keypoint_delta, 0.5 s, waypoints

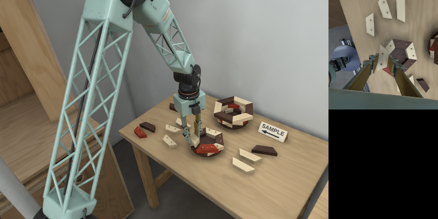R 36 805 847, 1 100 0, 90 -1 43, 37. Base. Camera 927, -8 60 80, 99 13 0

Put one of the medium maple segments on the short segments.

R501515499506501506490501498 B500500500
